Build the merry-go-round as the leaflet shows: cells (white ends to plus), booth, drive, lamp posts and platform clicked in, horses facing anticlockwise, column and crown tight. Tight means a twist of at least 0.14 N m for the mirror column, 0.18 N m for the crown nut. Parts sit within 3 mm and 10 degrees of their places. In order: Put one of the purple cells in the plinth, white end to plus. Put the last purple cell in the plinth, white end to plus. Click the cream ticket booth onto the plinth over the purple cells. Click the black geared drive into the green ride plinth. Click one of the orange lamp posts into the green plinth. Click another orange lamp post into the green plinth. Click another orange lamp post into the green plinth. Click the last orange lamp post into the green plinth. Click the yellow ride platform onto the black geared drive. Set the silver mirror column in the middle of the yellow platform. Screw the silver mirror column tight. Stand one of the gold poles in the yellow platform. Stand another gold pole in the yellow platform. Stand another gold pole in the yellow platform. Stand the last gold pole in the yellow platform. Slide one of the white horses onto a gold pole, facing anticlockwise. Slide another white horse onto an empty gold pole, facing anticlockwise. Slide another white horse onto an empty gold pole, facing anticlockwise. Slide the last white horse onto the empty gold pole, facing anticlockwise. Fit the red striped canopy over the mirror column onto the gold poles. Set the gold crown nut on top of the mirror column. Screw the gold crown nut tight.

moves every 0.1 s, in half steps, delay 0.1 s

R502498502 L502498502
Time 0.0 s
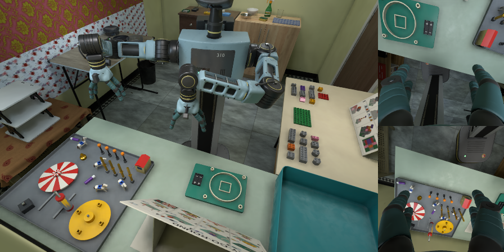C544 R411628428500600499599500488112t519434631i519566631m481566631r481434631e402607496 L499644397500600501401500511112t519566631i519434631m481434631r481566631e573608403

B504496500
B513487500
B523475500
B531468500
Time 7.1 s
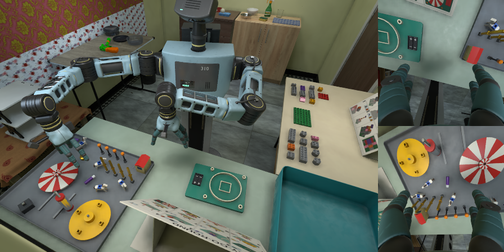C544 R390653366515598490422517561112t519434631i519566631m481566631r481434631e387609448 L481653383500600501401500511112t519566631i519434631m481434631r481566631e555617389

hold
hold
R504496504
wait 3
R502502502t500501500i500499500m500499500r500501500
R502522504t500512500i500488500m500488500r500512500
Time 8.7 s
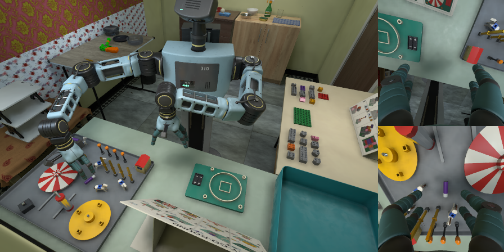C544 R391681366516598490423518561068t519459631i519543631m481543631r481457631e387616448 L481653383500600501401500511112t519566631i519434631m481434631r481566631e555617389

Rt500512500i500488500m500489500r500511500
Rt500512500i500488500m500488500r500512500
Rt500505500i500488500m500488500r500512500
Rt500505500i500494500m500494500r500506500
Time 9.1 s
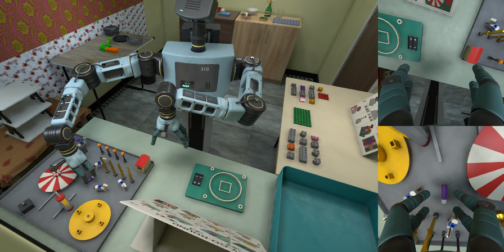C544 R390687366515598490423518561036t519476631i519528632m481529632r481471632e387616447 L481653383500600501401500511112t519566631i519434631m481434631r481566631e555617389

R502498500i500495500m500494500r500506500
Rt500506499i500494498m500494498r500506498
Rt500501499i500498499m500498499r500502499
Rt500499500i500499500m500499500r500501500
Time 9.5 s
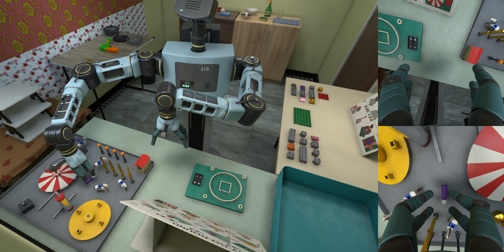C544 R390687366515598490423519561027t519479631i519522631m481522631r481478631e387617447 L481653383500600501401500511112t519566631i519434631m481434631r481566631e555617389

hold
R504506504t500499501
R504520504502502502500
R504534506
R502544504
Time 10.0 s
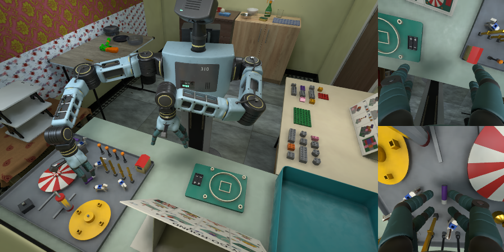C544 R391688366515598490423518561027t519479631i519521631m481521631r481479631e387617447 L481653383500600501401500511112t519566631i519434631m481434631r481566631e555617389

R500542504
R502532504
R504518504
R504508504
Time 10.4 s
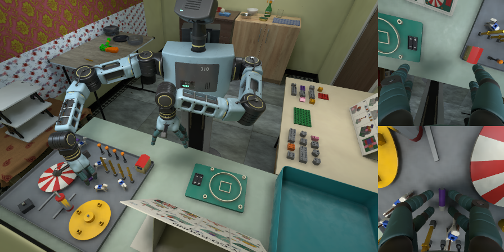C544 R391695366515598491423517561026t519479632i519521631m481521631r481479631e388619445 L481653383500600501401500511112t519566631i519434631m481434631r481566631e555617389

hold
hold
hold
Rt500506500i500495500m500495500r500505500
hold
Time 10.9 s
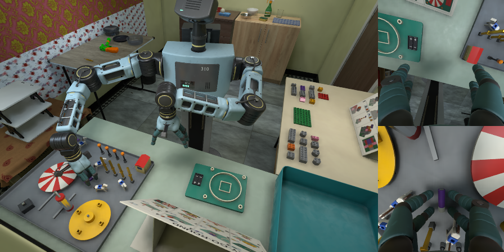C544 R391696366514599490423517561026t519479632i519520631m481521631r481479631e388619445 L481653383500600501401500511112t519566631i519434631m481434631r481566631e555617389

Rt500506500i500495500m500495500r500505500
Rt500506500i500495500m500495500r500505500
Rt500506500i500496500m500495500r500505500
Rt500506499i500496500m500495500r500505500
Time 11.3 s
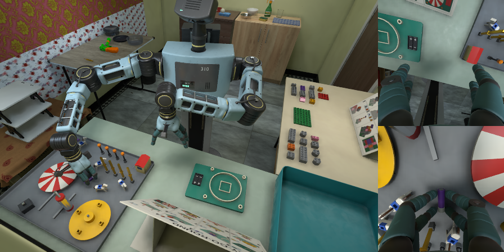C544 R391696366514598491423517561012t519487632i519515631m481515631r481485631e388619445 L481653383500600501401500511112t519566631i519434631m481434631r481566631e555617389

Rt500501499i500501500m500495500r500505500
Rt500503499i500497499m500497499r500503499
R502500502t500506498i500492497m500493497r500507497
Rt500510496i500486494m500488494r500512494
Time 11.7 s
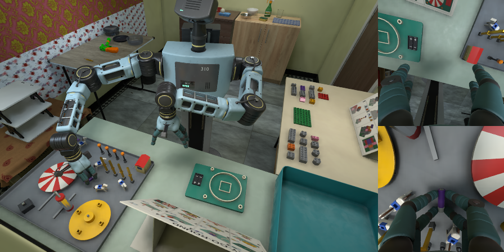C544 R391696366515598491423517561010t519488631i519515631m481513632r481487632e388619445 L481653383500600501401500511112t519566631i519434631m481434631r481566631e555617389

Rt500510496i500486494m500487494r500513494
hold
hold
R500494502
R500486502
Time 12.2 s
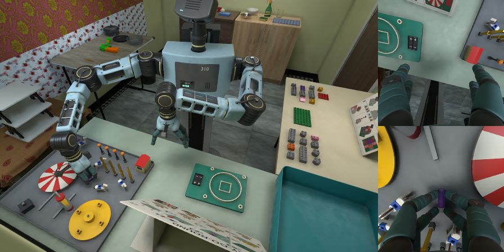C544 R391696366515598490423517561008t519490631i519514631m481512631r481488631e388619445 L481653383500600501401500511112t519566631i519434631m481434631r481566631e555617389

R500478502
R502470502
R502468502
R502472504
